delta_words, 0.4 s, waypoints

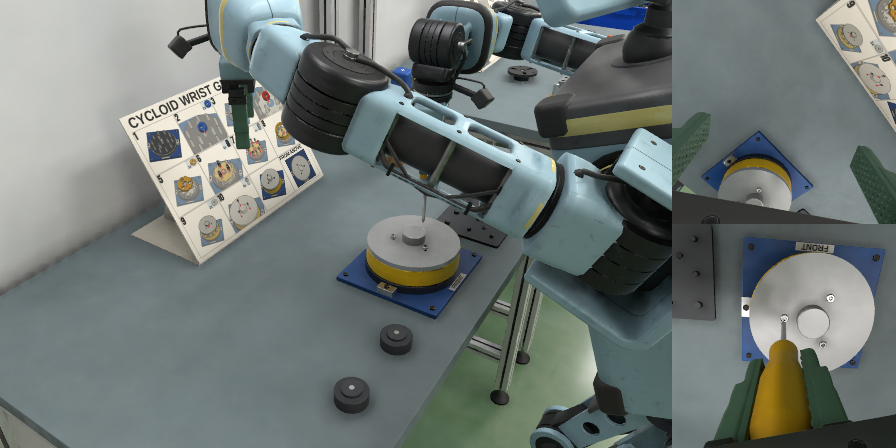R 157 482 940, 1 100 -1, -26 -1 -96, 27. L -146 387 889, 0 100 0, -7 0 100, 110. Base. Camera 688, 0 54 84, 100 0 0

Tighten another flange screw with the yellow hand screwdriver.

R left 1 up 1 ccw 15 close 27 L right 0 B500500500
